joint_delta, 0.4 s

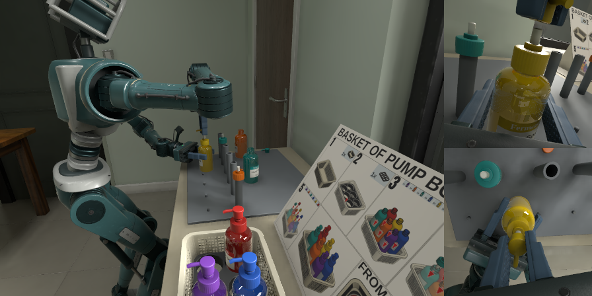R joints 85 61 -76 132 -85 99 88, 334 -219 987, 0 0 -100, -29 -96 0, 19. L joints 40 8 -95 100 -53 -36 -88, 339 -227 895, 51 -86 0, -86 -51 0, 53. Torso joints 383. Base. Camera -114 -1010 1241, 52 78 -34, 82 -57 -4

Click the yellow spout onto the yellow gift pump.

R491503496503490494484481 L500500500500499500501490
